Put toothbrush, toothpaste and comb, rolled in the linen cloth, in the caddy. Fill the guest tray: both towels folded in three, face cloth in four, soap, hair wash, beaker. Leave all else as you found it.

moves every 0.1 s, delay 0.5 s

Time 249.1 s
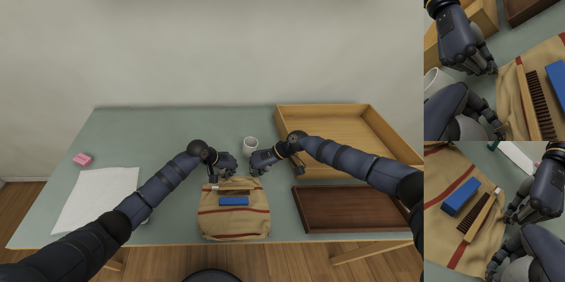C548 R547660354498600500400498496000t515543622i517553623m506545563r490543556l478541551e611583297 L515660352502600501406502465000t516461623i518446624m507455563r490457556l478458551e439618287 E500549

Rt501506498i501493497r501500500l500500499
R500499499t502514494i503485494m500500497r500500497l500500497
R499499500t503521491i504479491r500500497l501500497 L500500500
Rm500500497r500500497
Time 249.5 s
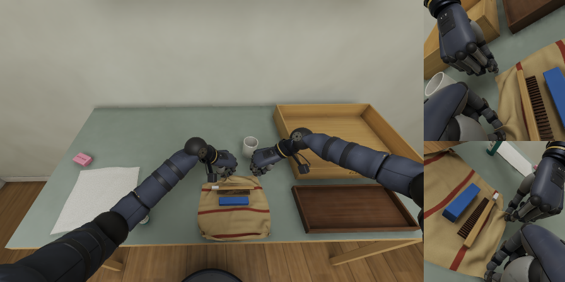C548 R547656352498600500400498496000t515541624i516554626m506543573r490540566l479539559e614580296 L515656350501600501406502465000t516461623i518446624m507455563r490457556l478458551e437619286 E500549

Rm500500497r500500497l501501498
Rm500500497l501500498
R499500500t503517493i503483492m500500498l500500499
R498501501500499500500t503509497i502491496m500500502r500500501l501500501
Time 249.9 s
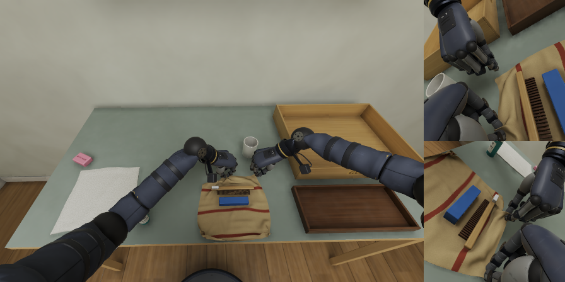C548 R548655352498600500400498496000t515543624i518552625m506544572r490540564l479539557e614580296 L514656349501600501406502465000t516461623i518446624m507455563r490457556l478458551e437619286 E500549

R496501502500497500500t501496500i499504499m500500505r500500504l500500502 L500501500
R494502503500496500500t501492500i498507500m500500506r500500504 L500501501
R493503504500496500500t501491500i498508500r500500502l500500502 L500502501
R492504503500495500500t501491501i499508501r500500502l500500502 L500502502
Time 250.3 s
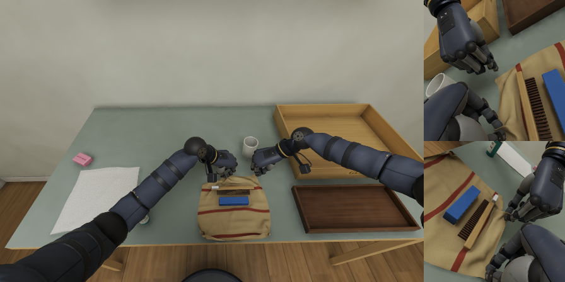C548 R547655352498600500400498496000t514543624i517551625m506544568r490540561l479540555e614580296 L515656349501600501406502465000t516461623i518446624m507455563r490457556l478458551e437619286 E500549

R492505503500494500500t500492500i499508500 L501503502
R493506503500495500500t500495500 L501503501
R494506502t500497500l500500501 L501503501
R495507502500499500500 L500503501
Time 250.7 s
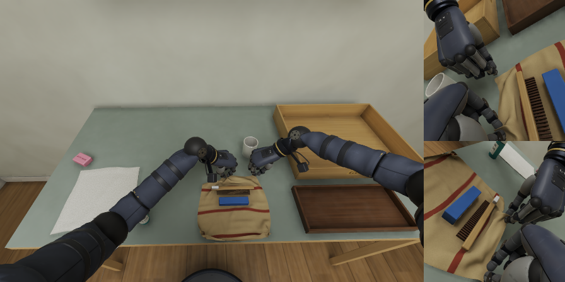C548 R545656353498600500400498491000t515536624i516557625m506544574r490540565l479540557e611581298 L515656350501600501406502465000t516461623i518446624m507455563r490457556l478458551e437619286 E500549

R497506501 L500502501
R498505500 L500502501
L501502500
R499501500
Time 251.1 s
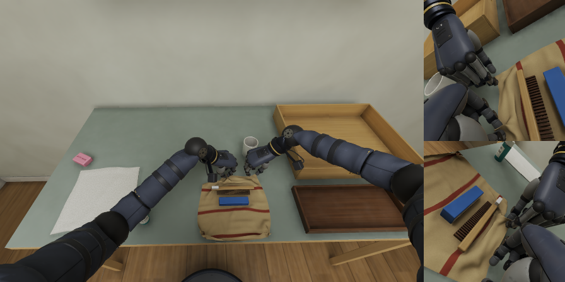C548 R542659354498600500401498484011t515529624i515565625m506544575r490540566l479539559e607583301 L515658350501600501406502465000t516461623i518446624m507455563r490457556l478458551e438619286 E500549

hold
hold
hold
hold
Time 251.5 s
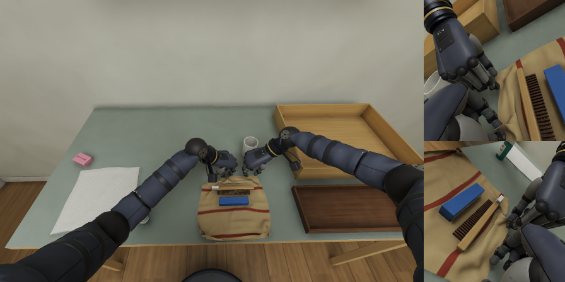C548 R541661354498600499401498484011t515528624i515565625m506544575r490540566l479539560e606584301 L515659351501600501406502465000t516461623i518446624m507455563r490457556l478458551e438619286 E500549

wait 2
R500501500
R500503499
R500505499
R501506499
R501505499
R501505499
R501505499
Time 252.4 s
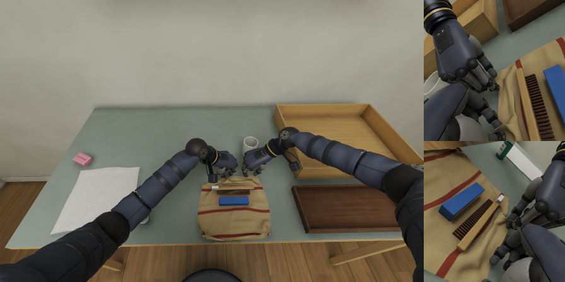C548 R541661354498600500401498484011t515528624i515565625m506544575r490540566l479539560e605585301 L515659351501600501406502465000t516461623i518446624m507455563r490457556l478458551e438619286 E500549

hold
L500500501
hold
Rt500501500i500499500
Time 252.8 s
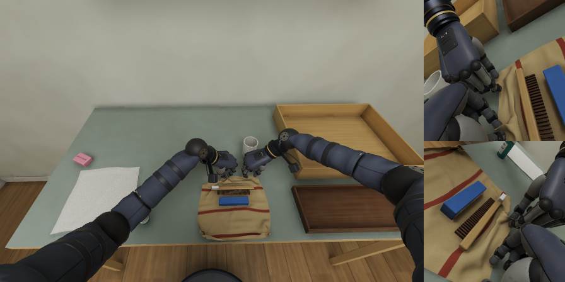C548 R541663355498600500401498484011t515529624i515565625m506544575r490540566l479539560e605585301 L515659351501600501406502465000t516461623i518446624m507455563r490457556l478458551e439619287 E500549

Rt501506499i501495499m500500499r500500499l500500499
Rt501513497i501488497m500500497r500500497l500500497
Rt502518495i502484495l501500497
Rm500500497r500500497
Rt500504499i500497499m500500497r500500497l501501498
R500502499t500499501i500501501m500500497l501500498
Rt500498501i500502501m500500497r500500497l500500498
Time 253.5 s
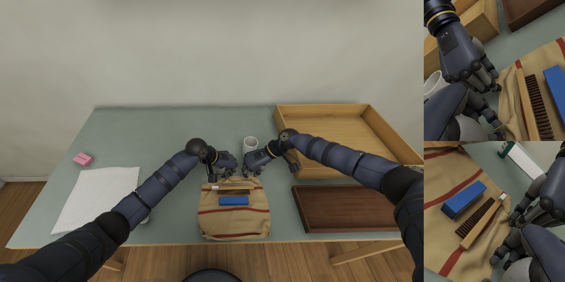C548 R541663355499600500401499484007t515532623i516562625m506544574r490540566l478539559e605585301 L515659351501600501406502465000t516461623i518446624m507455563r490457556l478458551e438619287 E500549

Rt500497501i500502501m500500497r500500497l500500498
Rt500499501i500501501m500500497l500500498
Rt500499501m500500497r500501498l500501498
Rt500504499i500496499
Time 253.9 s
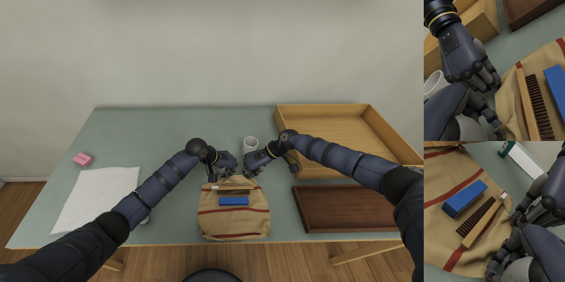C548 R541663354498600500401498484000t516542621i517553622m507544570r490540562l479540556e605586301 L515659351501600501406502465000t516461623i518446624m507455563r490457556l478458551e438619287 E500549

Rt501510497i501490496m500501498r499501499
Rt501511496i502489495r499501499l500501499
Rt501511496i502489495m500501498
Rt501511496i502488495r500501499
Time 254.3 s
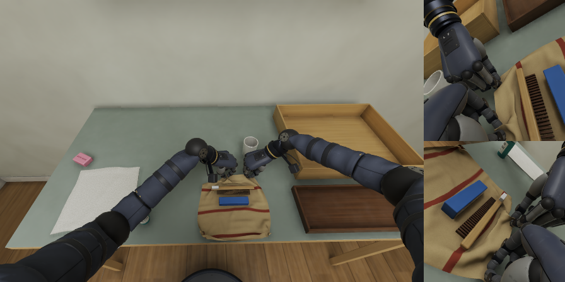C548 R541663354498600500401498484000t516541621i517554623m507544567r490540559l479540553e605586301 L515659351501600501406502465000t516461623i518446624m507455563r490457556l478458551e438619287 E500549

Rr500501499
hold
Rr500501499
hold
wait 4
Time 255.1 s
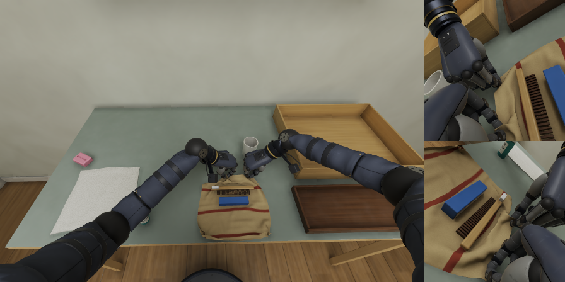C548 R541663354498600500401498484000t515543622i517553623m507545563r490543556l478542551e605586301 L515659351501600501406502465000t516461623i518446624m507455563r490457556l478458551e438619287 E500549

R501501500
R501499500
R502495499t502512495 L500499500
R502491499 L499498499
R502489498 L499497498
R501488496 L499497498
R502489495t500498503i500502503m499498511r500498510l501497508 L499496498
R502491495 L499496498
R501493496t500499502i500499501 L499496498
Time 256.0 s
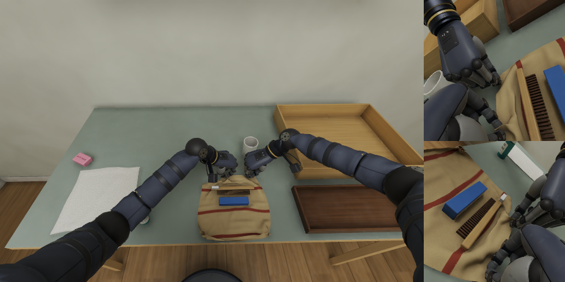C548 R542662354498600499401498484000t515543622i517553623m507545563r490543556l478542551e606585300 L515658350502600501406502465000t516461623i518446624m507455563r490457556l478458551e438619286 E500549

R501495498t500502499i500496498l500500502e503494500 L499497499
Rt501511496i501488496m500500499r500500499l500501499
Rt502518493i503482493m501500497r500500497l501500497
Rt503520492i504480492l501500497
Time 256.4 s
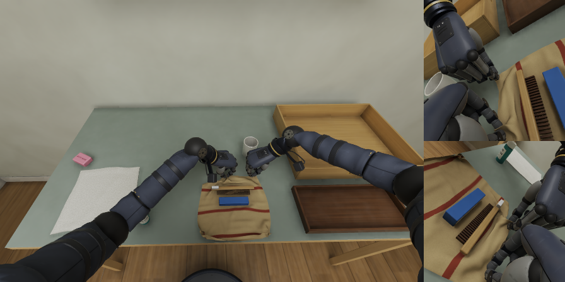C548 R543657352498600500401498484000t515541624i517555626m506543571r490540564l479539557e609582299 L515657350501600501406502465000t516461623i518446624m507455563r490457556l478458551e438619286 E500549

R500500499t503519492m500500497r500500497l501500497
Rm500500497
R499500501t502513495i502487494m500500499r500500499l500501500 L500501500
R498501503t502502499i501497498m500500503r500500502l500500502 L501503500
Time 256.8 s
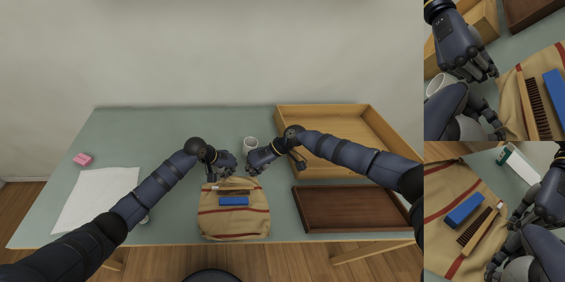C548 R543656351498600500401498484000t515543624i517552625m506543572r490541564l479539558e610581299 L514656349501600501406502465000t516461623i518446624m507455563r490457556l478458551e437619286 E500549

R496502504t501487500i499512500m500500505 L502506501
R496504504t501494500i500505500r500500502 L502508503
R496506503t500488501i498511501r500500502l500500502 L502508503
R496507502t500486500i499513500r500500502 L503508502
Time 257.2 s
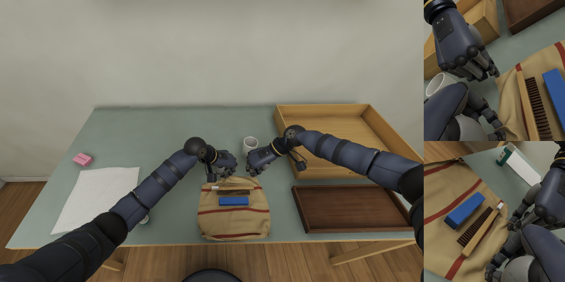C548 R543656351498600500401498484000t514543624i516552625m506543569r490541562l479539555e610581299 L514656350501600501406502465000t516461623i518446624m507455563r490457556l478458551e437619286 E500549

R497507502t500487500i499512500l500500502 L502506502
R498508502 L501505502
R499507501 L501504501
R499505500
